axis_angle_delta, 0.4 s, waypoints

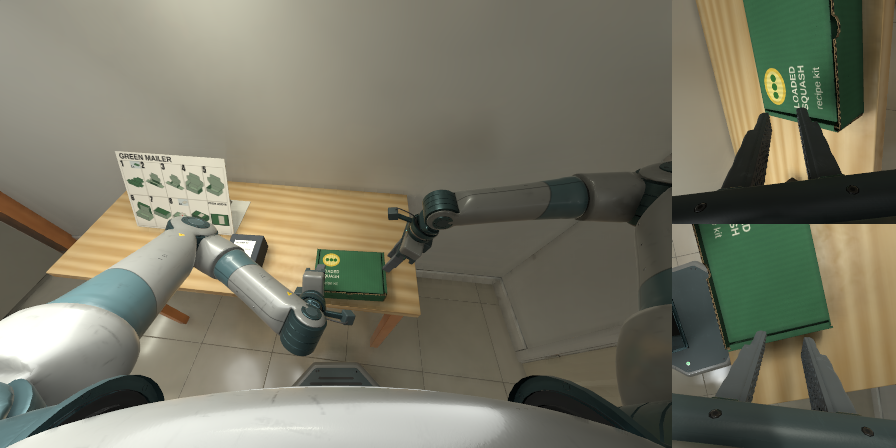R 466 -169 947, 3 24 -97, 90 -42 -8, 41. L 424 44 948, 74 -6 -67, -67 5 -74, 30. Base. Head 0 52. Camera 130 -2 1570, 61 0 -79, 0 -100 0

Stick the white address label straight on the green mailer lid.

right position: 1.5 3.4 1.5; rotation: -0.11 0.18 -0.98 29.8
left position: 0.0 13.2 -1.0; rotation: -0.07 -1.00 -0.01 19.9
base: 0.0 0.0 0.0
head: -0.1 0.0
